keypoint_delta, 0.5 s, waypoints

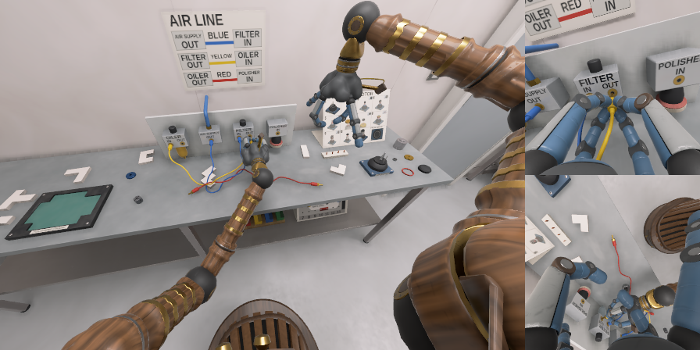R 244 341 574, 0 100 1, -94 0 -35, 34, tips 0 -26 163, 146 0 157, -1 27 163, -146 0 158. L -57 526 722, -20 12 97, 81 -53 23, 11, tips 0 15 178, 15 0 178, 0 -16 178, -15 -1 179. Base. Camera 670, 0 73 69, 100 0 0

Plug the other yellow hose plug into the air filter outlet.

R500500500504500501496500498t500499500i500500500m500501500r500500500 L499502506491505497508494502t500473481i462501471m500536472r539502470 B500500500
